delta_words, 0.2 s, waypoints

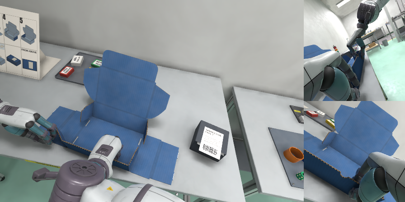R -75 554 215, 3 99 11, 30 -11 95, 0, tips 21 46 152, 30 63 155, 5 64 154. L -306 556 276, 44 89 -12, -89 45 0, 5, tips 21 -45 153, 29 -71 155, 6 -71 155. Base. Camera 599, 9 74 67, 99 -13 0

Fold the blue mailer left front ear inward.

R down 4 near 1 tipaway 0t503535484i498475488m502489494 L right 16 up 2 away 20 tipaway 2 cw 1 open 1t500500500i500500499m500499500 B500500500
